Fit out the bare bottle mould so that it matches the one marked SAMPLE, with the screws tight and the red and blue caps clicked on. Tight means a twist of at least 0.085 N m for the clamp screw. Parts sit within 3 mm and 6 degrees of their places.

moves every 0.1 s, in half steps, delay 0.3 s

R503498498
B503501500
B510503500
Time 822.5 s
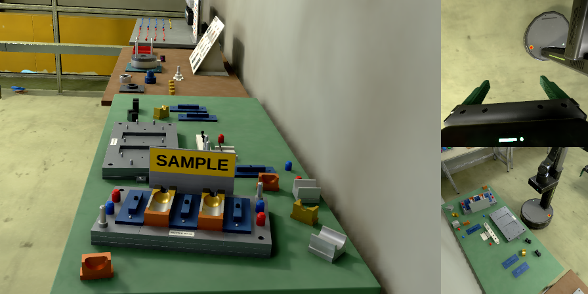C522 R232580591501600501509501400110e267483514

R503500498 B520505501
B530508501
B539511501
B546514502
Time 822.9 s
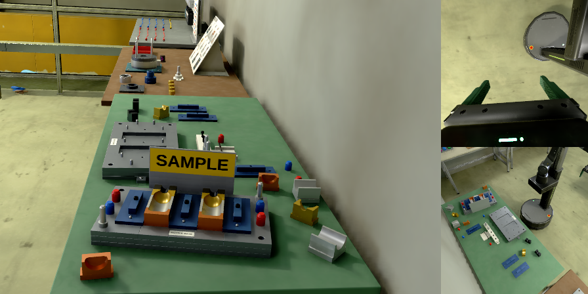C522 R234580591501600501509501400110e269483515

B553515502
B559516502
B563518502
B565519503
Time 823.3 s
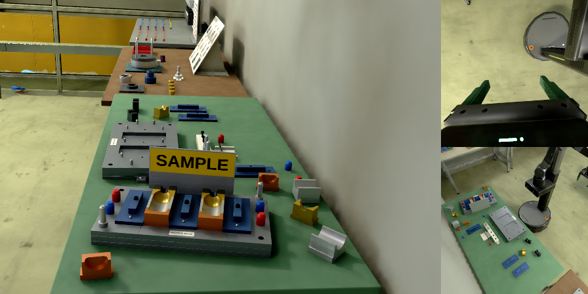C522 R251580598501600501509501400110e284482520

B566519503
B566518502
B564518502
B561517502
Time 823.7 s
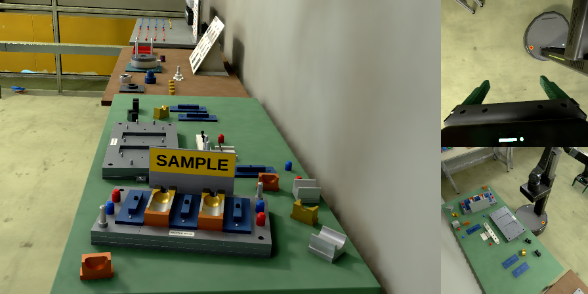C522 R277580608501600501510501400110e309483531

B555516502
B549514502
B541512502
B533509501
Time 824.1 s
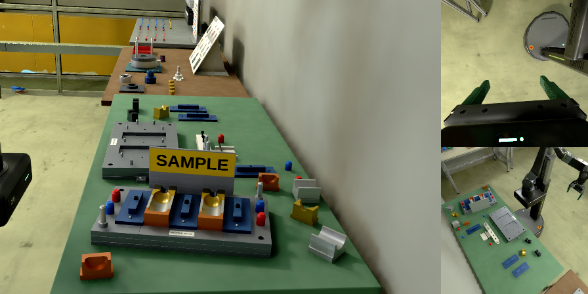C522 R302580618501600501510501401110e336483541

B523506500
B513504500
hold
hold
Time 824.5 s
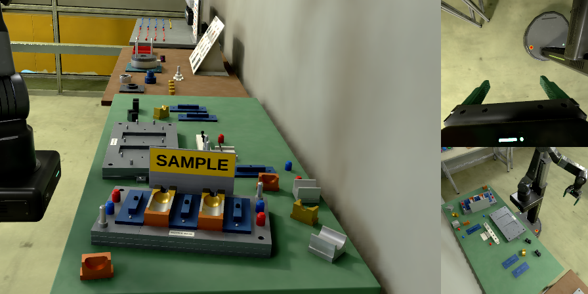C522 R318580625500600501511500401110e353482548

hold
hold
hold
R524500494
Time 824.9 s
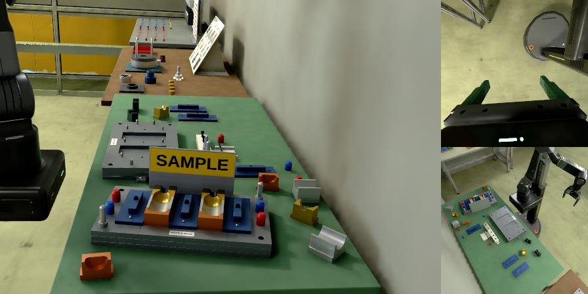C522 R319580625501600501511501401110e356482550

R550500488
R581500480
R602502473
R616504470
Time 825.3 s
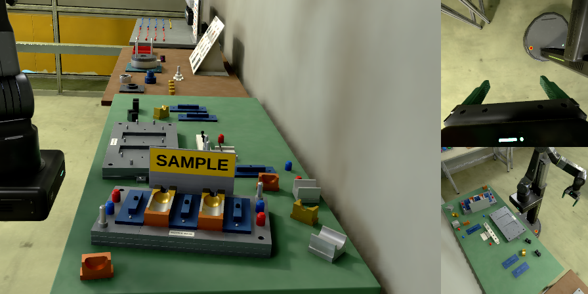C522 R324580625501600501511501401110e358482548

R623506470
R627506468
R629506465
R631506459
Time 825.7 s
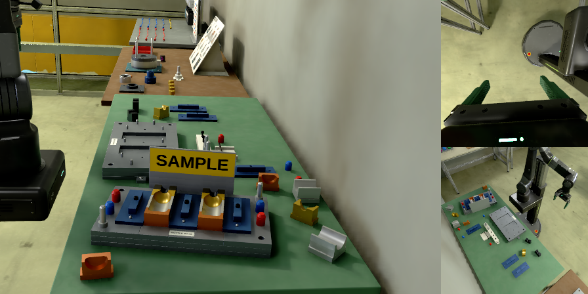C522 R344581620500600501511501401110e365480542

R631506456
R631508456
R630510457
R629508456
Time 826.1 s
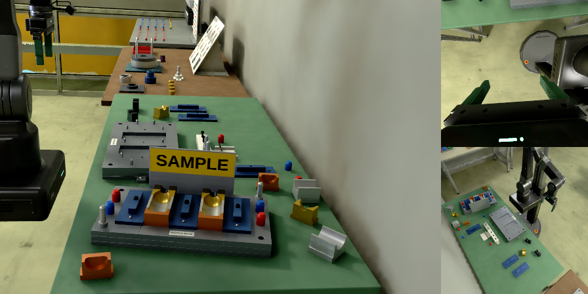C522 R371582612500600501511501401110e372479533

R627508452
R626506450
R626508450
R626510450
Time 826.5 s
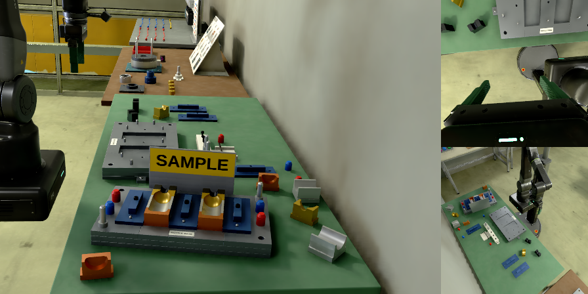C522 R399584603499600501511501401110e373479528

R625512449
R621514446
R616514445
R601514448
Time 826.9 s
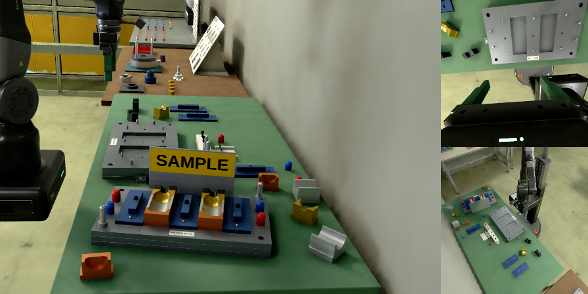C522 R425586593499600501511501401110e375479532

R585512455
R562510468
R543508478
R522506490
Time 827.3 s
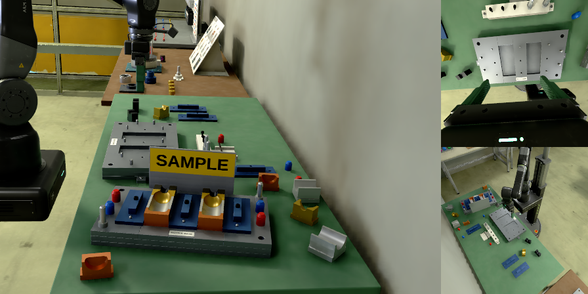C522 R448589582500600501511501401110e384480538

hold
hold
R499498498
hold
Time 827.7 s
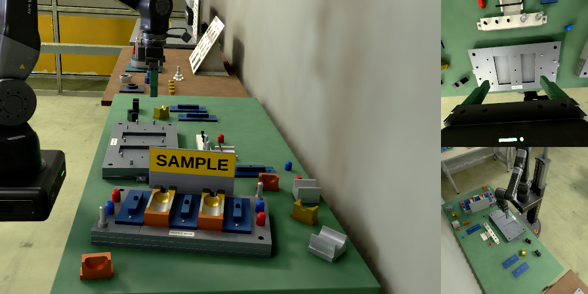C522 R456591578500600501511501401110e389481541

hold
hold
R499498498
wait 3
R516506487500510500460
R537514472500524500460
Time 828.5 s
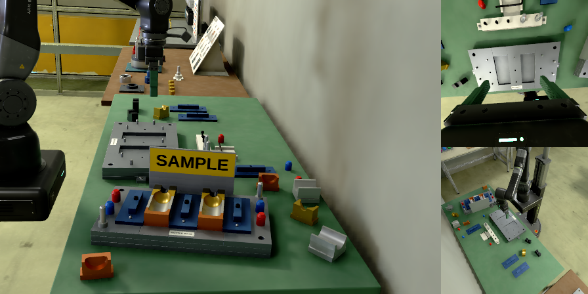C522 R456591578501600501511501401110e389481541

R563520458500538500460
R581526448500550500500
R596532437500558500475
R603538431500564500500
R607542429499566498500
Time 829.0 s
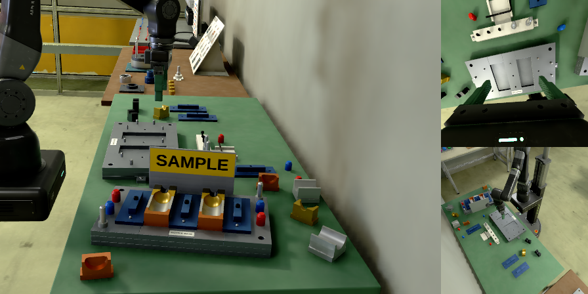C522 R463593573500600501495501400093e395482543

R606542432499566498500
R604542435499566498500
R601544439499564498500
R601546439499564498500
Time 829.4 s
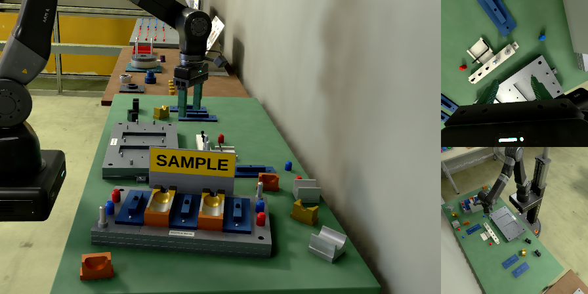C522 R485601560500600501451501413070e413488545

R603548438499564498500
R603550438499562498500
R599548443499560498500
R585544450499554498500
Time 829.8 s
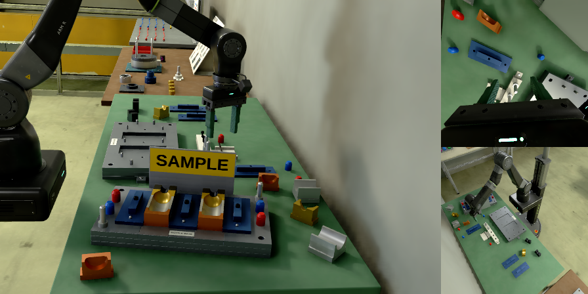C522 R508611547500600500416500446068e433498543

R570538457499544498500
R549528466499532498500
R531520478499520498500
R513510490502510499500
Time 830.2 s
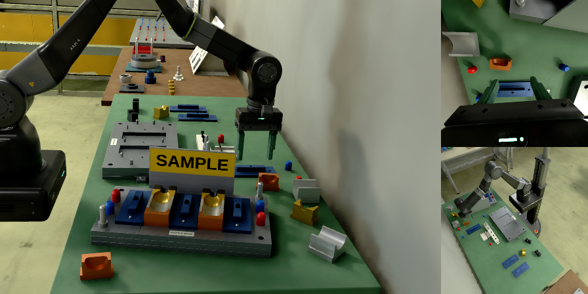C522 R531623534500600500400500491068e454516538

R503502498
R500498500499500498500
hold
hold
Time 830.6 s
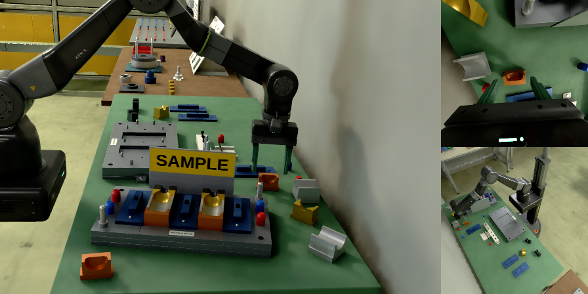C522 R537626530500600500400500504068e458520536

hold
hold
R497498502
hold
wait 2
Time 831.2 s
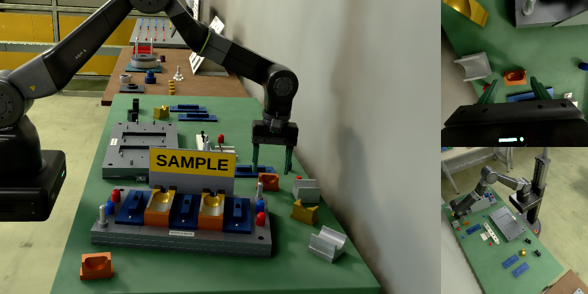C522 R537626530501600499400501504068e458520536

R496516500
R496532500
R497536502
R497526502
R496514500500498500500
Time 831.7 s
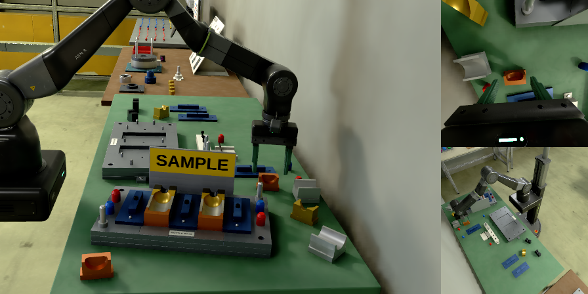C522 R537628530501600499400501504068e458520537

hold
hold
R500498500500500500460
R500498500500500500460
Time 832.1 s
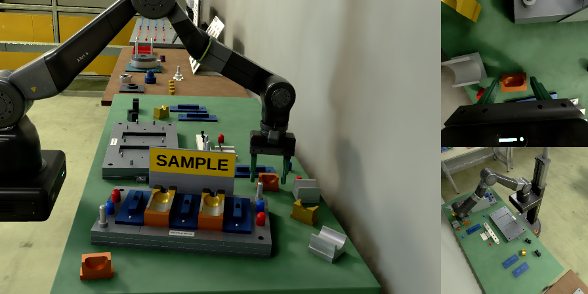C522 R536634530500600499400500503068e460523537

R498498501500500500460
hold
R497498499500500500460
R497498499500500500490
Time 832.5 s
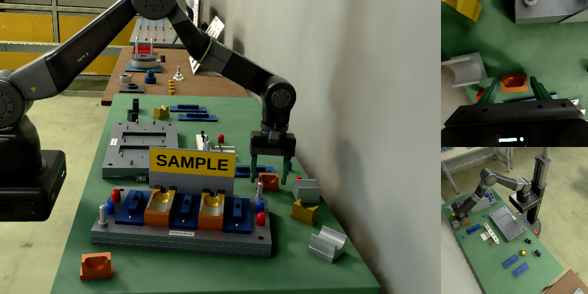C522 R536634530500600499400500503068e460523537

R497498499500500500490
R497490499500500500490
R499480498
R499472498
R498474501
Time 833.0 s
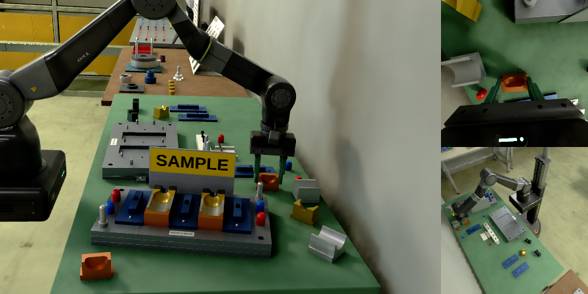C522 R536634530500600499400500503050e460523537

R498480501
hold
hold
hold
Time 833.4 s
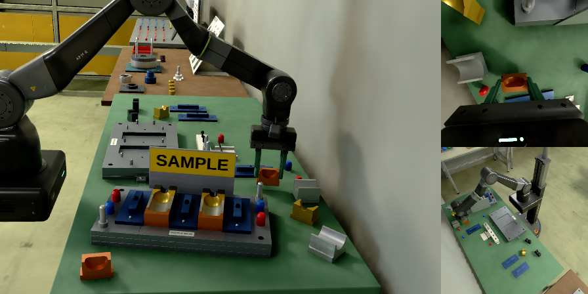C522 R536629530500600499400500503050e459521537

R488480507500496500500
R472464516500488500500
R448454529501476497500
R428454543502466499500
R408456553500458500500
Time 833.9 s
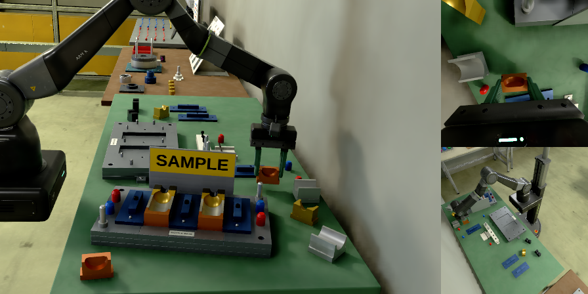C522 R536628530500600500400500502050e458520537

R399462561498452501500
R394470564501448502500
R393476567501448502500
R391480568501448502500
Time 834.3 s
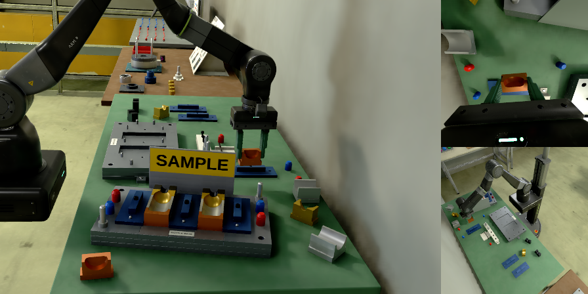C522 R521619539501600500402501479050e445507540

R388482567500448500500
R387484565501446502500
R387486565501446502500
R386494563501448502500
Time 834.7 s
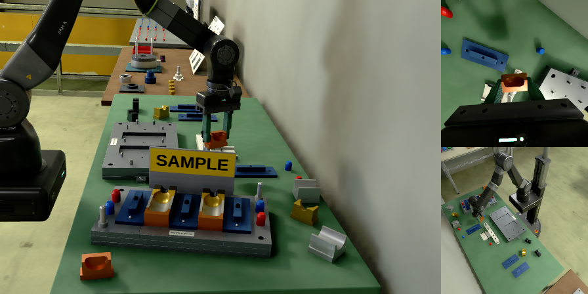C522 R498614553501600500418501443050e428496546

R386500562500448500500
R388504562501446502500
R389508564501446502500
R394516564501450502500
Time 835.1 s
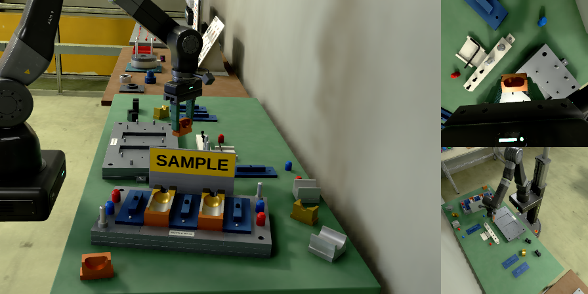C522 R474612566501600501446501416050e412488549

R398526559501452502500
R413534549501458502500
R432538538500468500500
R454534528500478500500
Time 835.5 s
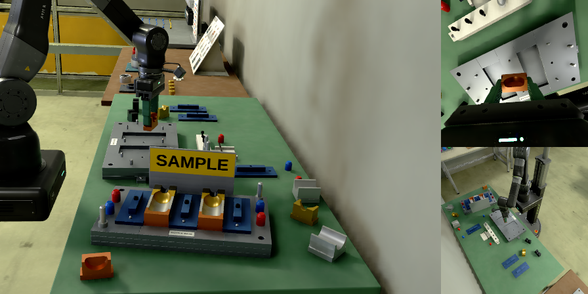C522 R451615579500600500482501402050e399485552

R470524517501486502500
R486510508
hold
R501498497500500500500
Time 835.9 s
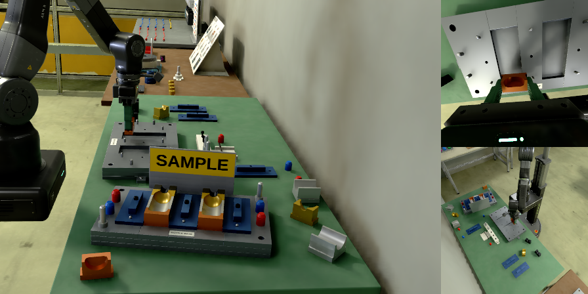C522 R436622588500600500508500400050e396486559

R501498497
hold
hold
hold
R501498497
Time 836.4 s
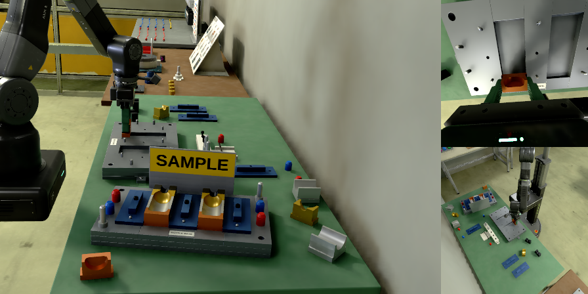C522 R434624589499600500510500401050e396487561

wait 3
R502500499
R503504501502498499500
R502508499
R499508498
R496508497
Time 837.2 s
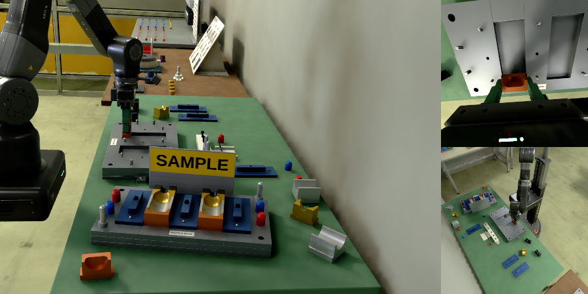C522 R434625589500600501510501401050e397487561

R496510497
R496508497
R496504497
R496500497
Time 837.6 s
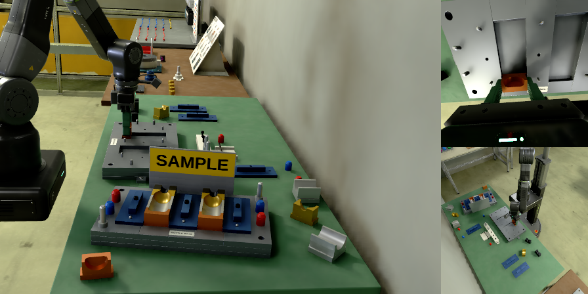C522 R434627589500600501511501401050e398488563

R496500497500500500500
hold
hold
R499502498500500500514
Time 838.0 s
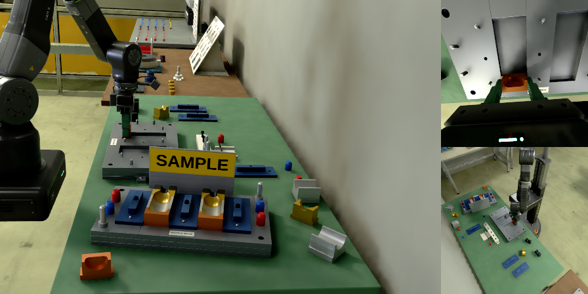C522 R434628589500600501511501401050e398488564

R499502498500500500512
hold
hold
hold
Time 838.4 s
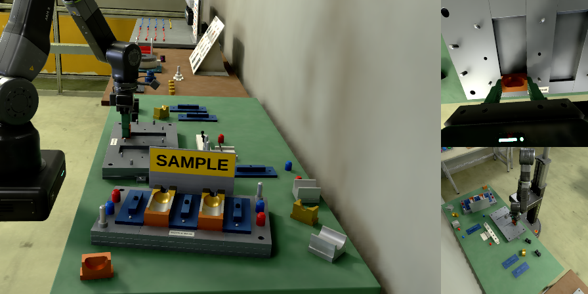C522 R434628589501600500511500401050e398488564

hold
R499494498500500500506
R500476500
R503454496500502500500
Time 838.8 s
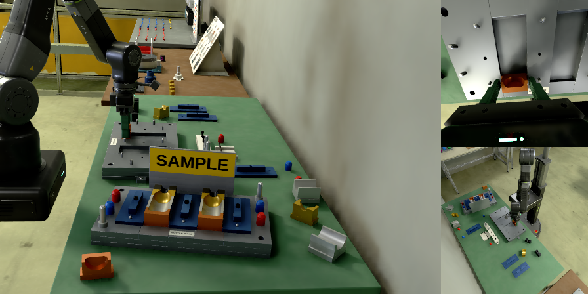C522 R434629589500600500511500401062e398489565

R505434472501508502500
R508424441501516502500
R510430407500524500500
R514446385499530498500
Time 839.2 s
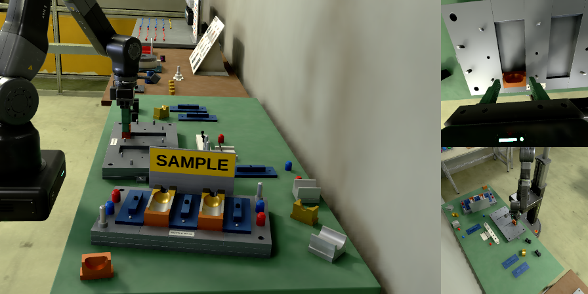C522 R434622588500600500510500401066e396486561

R516460372500532500500
R516472369498534501500
R517480367497536499500
R518484364497536499500
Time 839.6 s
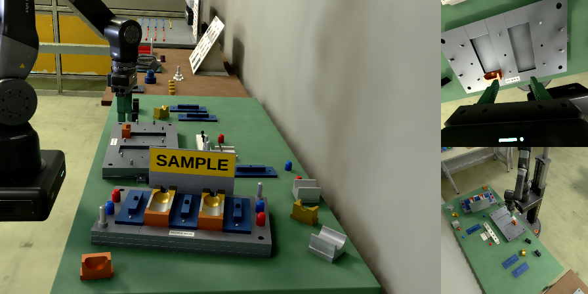C522 R437608568500600501491501400068e386480541

R515488363497536499500
R515494363497534499500
R514498364497534499500
R511502363498536501500
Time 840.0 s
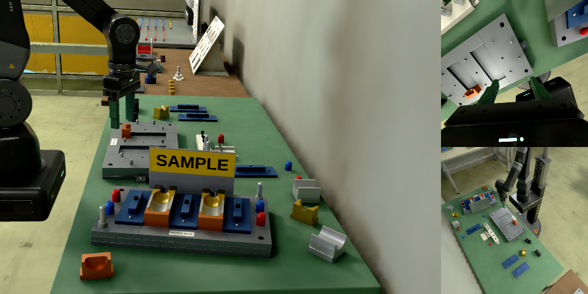C522 R440604540500600502466502406068e379479530

R511506363498536501500
R514508364496536500500
R513510367496536500500
R512514365496534500500
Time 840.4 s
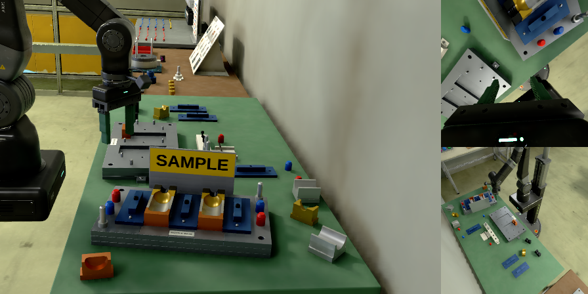C522 R443604511500600502443502418068e381479527

R509522364497534499500
R507528365498536501500
R507532368498536501500
R508534370497534499500
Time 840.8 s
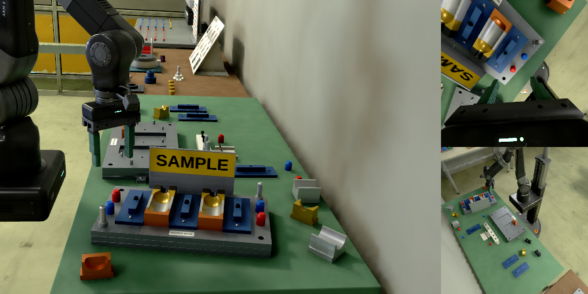C522 R446606483501600501424501435068e392481521

R506542375496532500500
R505548382497532502500
R505552399498528501500
R505550419497522499500
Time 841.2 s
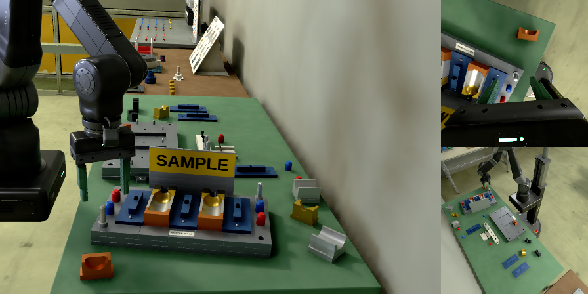C522 R448613455501600501410502457068e406486505

R503542443497514499500
R500530463497508499500
R499514482500504500500
R498504497500502500500
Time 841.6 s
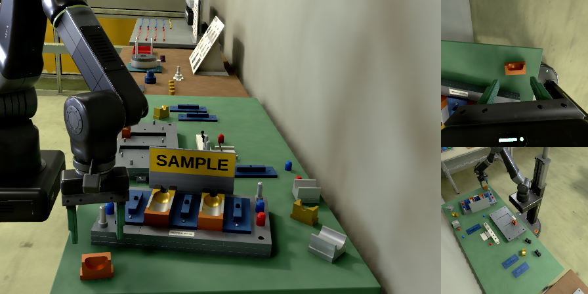C522 R449623436501600500403501475068e416495489

hold
hold
hold
hold
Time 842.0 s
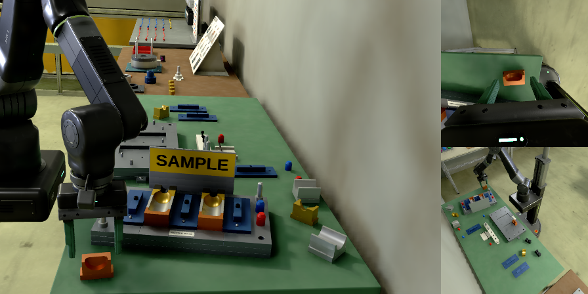C522 R449626432501600500403501477068e418498484

R499498503
R498498505
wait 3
R500516500
R500532500
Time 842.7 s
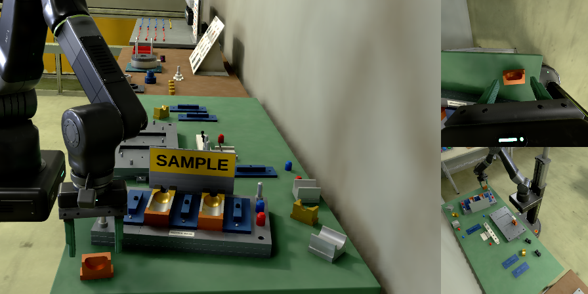C522 R449626433501600500403501477068e418498484

R500536500
R501528502497500499500
R499516503
hold
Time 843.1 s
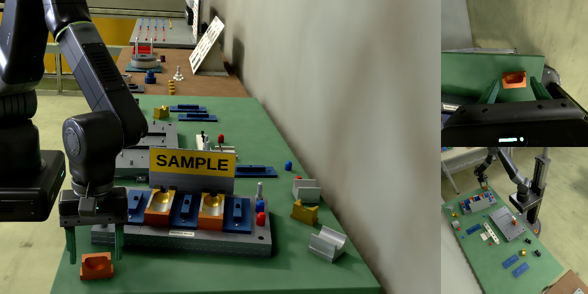C522 R449631432501600500403501477068e420500483

hold
R498498501500500500460
R498498501500500500460
R498498501500500500460
hold
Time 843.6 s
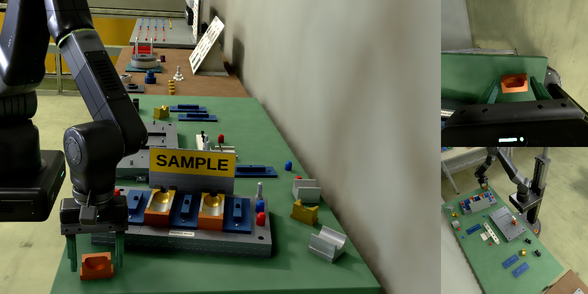C522 R449634432501600499403501477068e422502481

R501498502500500500460
R501498502499500498490
R499496503499500498490
R498490501500500500490
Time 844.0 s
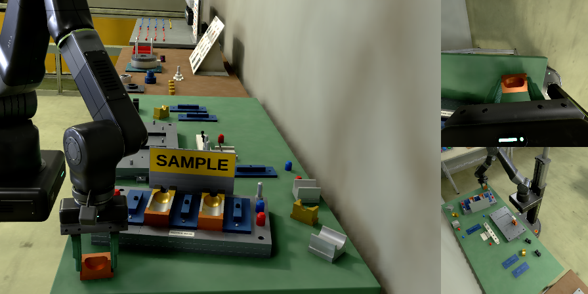C522 R449634432501600499403500477050e422502481

R498480501
R498474501
R497474502
R498480501
